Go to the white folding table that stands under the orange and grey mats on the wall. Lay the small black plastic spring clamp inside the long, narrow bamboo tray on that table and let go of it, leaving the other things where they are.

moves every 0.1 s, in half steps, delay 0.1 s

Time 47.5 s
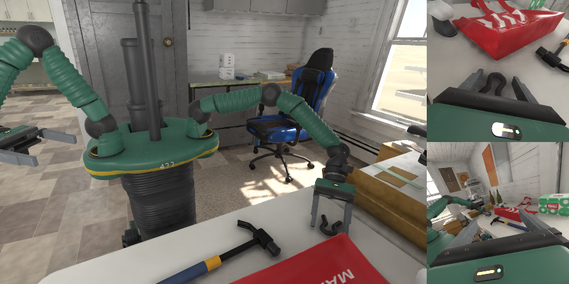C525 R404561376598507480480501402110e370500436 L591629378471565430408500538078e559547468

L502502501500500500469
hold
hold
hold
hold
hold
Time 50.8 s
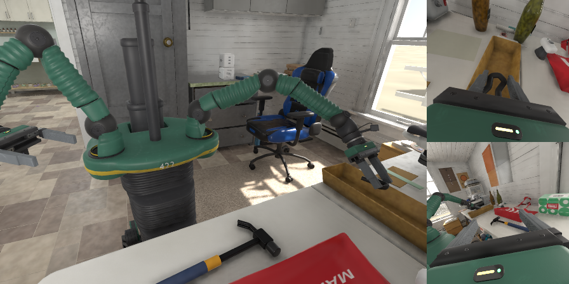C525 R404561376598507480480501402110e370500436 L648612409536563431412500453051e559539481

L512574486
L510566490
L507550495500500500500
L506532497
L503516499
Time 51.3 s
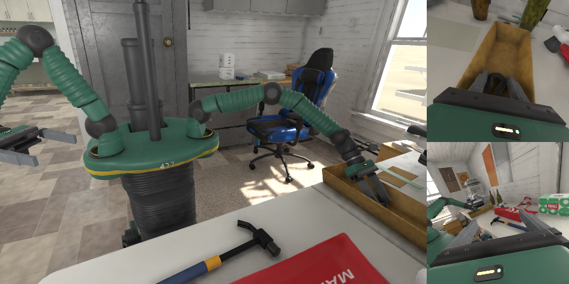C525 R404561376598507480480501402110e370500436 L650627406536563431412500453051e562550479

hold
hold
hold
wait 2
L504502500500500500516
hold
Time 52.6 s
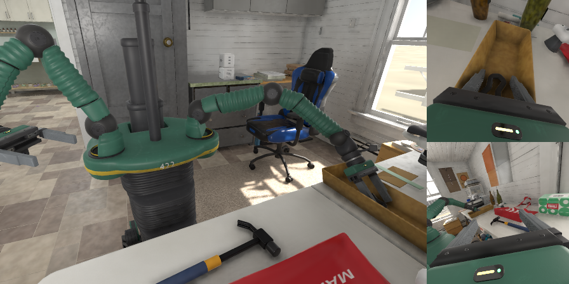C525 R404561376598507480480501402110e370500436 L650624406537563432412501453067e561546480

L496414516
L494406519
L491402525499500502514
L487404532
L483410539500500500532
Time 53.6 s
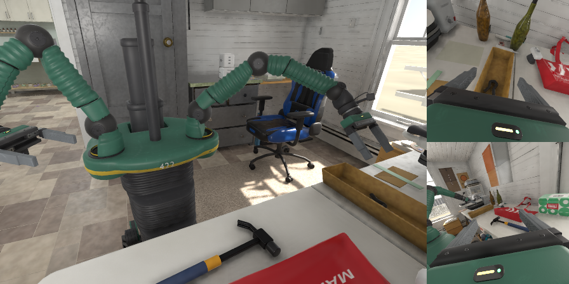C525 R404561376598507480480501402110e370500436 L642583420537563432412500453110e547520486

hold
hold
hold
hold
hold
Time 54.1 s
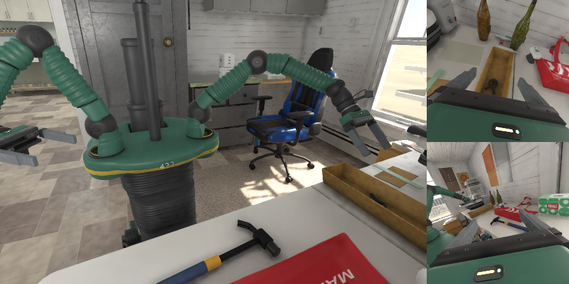C525 R404561376598507480480501402110e370500436 L642582421536563432412500453110e546520487

hold
hold
hold
hold
hold
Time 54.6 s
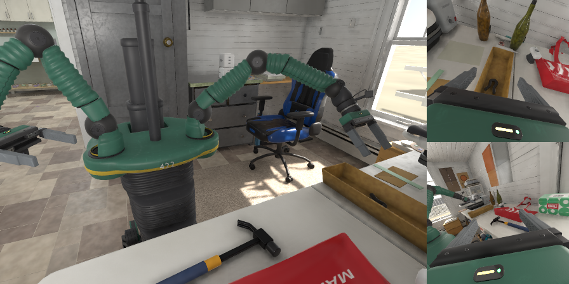C525 R404561376598507480480501402110e370500436 L642582421536563432412500453110e546520487

done
